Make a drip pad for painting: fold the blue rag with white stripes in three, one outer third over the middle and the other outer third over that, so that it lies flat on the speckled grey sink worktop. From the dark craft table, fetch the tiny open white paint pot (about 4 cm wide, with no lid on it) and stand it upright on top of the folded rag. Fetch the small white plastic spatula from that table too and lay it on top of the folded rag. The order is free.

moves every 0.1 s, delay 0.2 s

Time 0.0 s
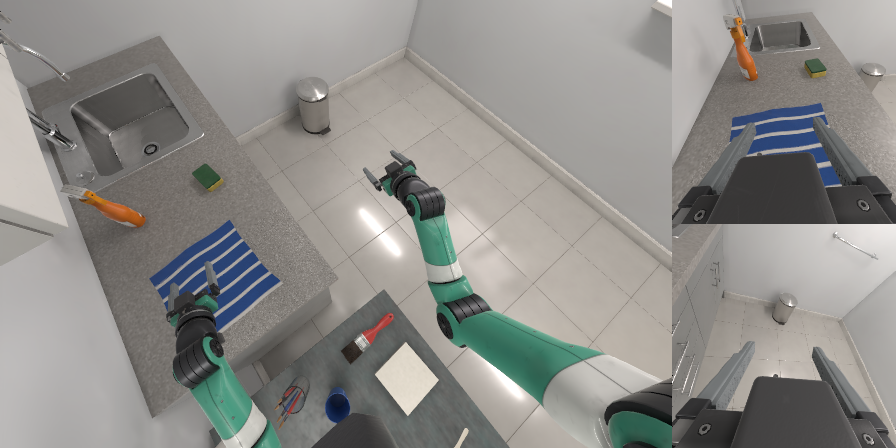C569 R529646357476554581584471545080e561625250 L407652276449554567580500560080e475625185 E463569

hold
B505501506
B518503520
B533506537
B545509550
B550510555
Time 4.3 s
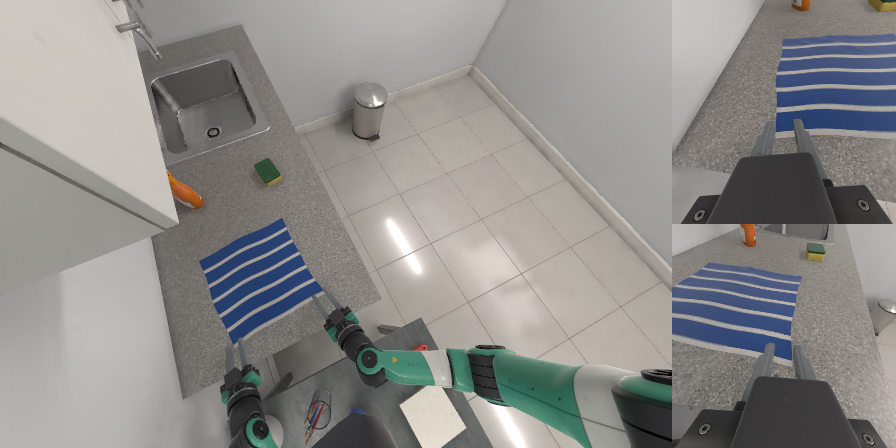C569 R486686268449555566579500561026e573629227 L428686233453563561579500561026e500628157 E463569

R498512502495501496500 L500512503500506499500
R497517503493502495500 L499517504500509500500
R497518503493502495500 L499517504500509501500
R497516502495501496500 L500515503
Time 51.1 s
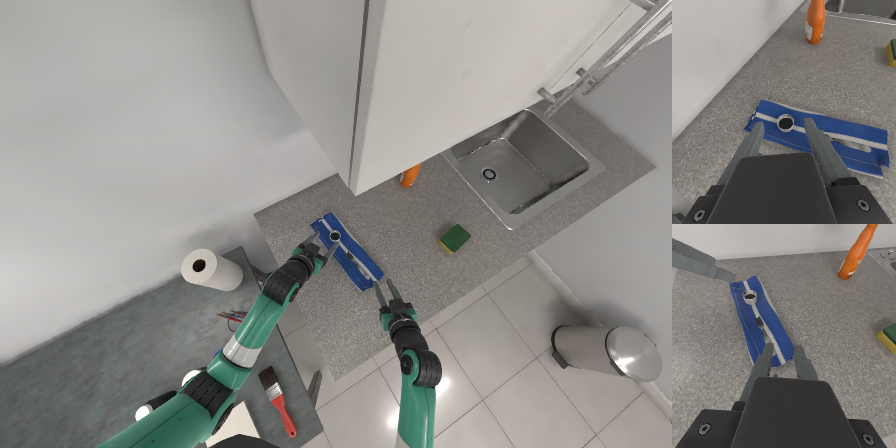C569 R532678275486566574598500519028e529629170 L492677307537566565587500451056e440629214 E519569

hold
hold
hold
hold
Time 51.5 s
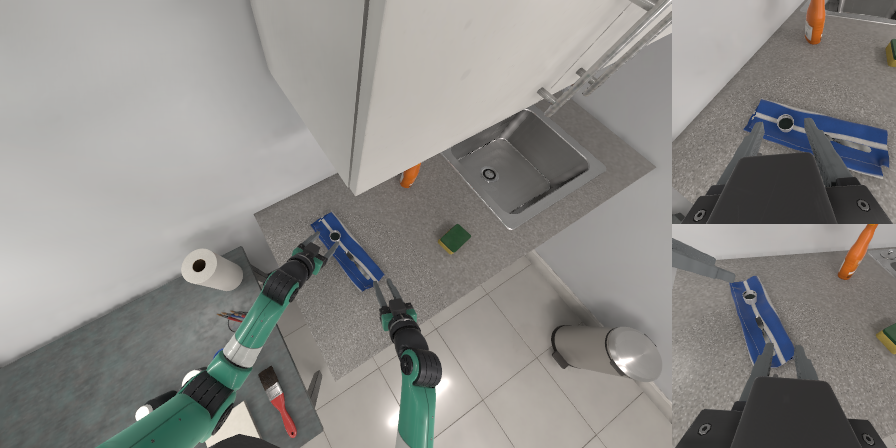C569 R532678275486566574598500519028e529629170 L492677307537566565587500451056e440629214 E519569

hold
hold
hold
hold
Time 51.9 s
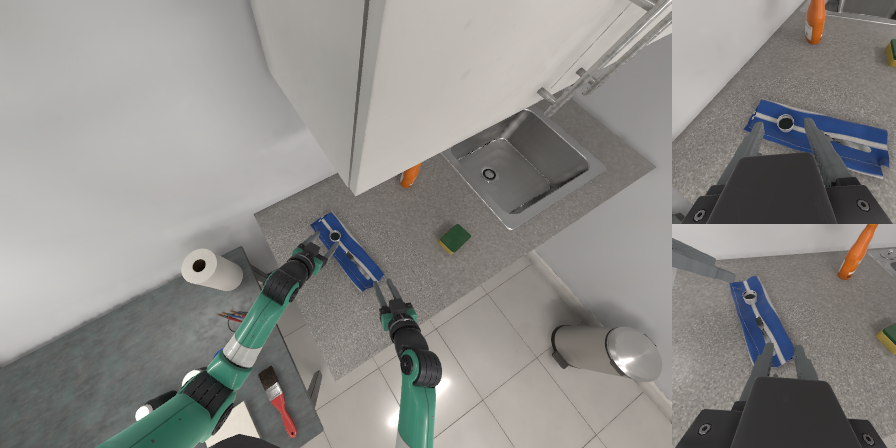C569 R532678275486566574598500519028e529629170 L492677307537566565587500451056e440629214 E519569

done
